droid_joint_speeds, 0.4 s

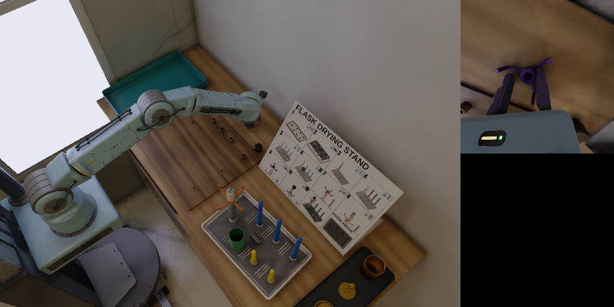R joints 3 68 -17 53 26 58 97, 798 -73 17, 31 23 -92, 57 -82 -1, 38. Torso joints 512. Base. Camera 246 -743 1145, 29 45 -84, 80 -60 -5

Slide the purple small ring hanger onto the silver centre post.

[0.00, 0.00, 0.00, 0.00, 0.00, 0.01, 0.00, 1.00, 0.000, 0.000, 0.000, 0.000]
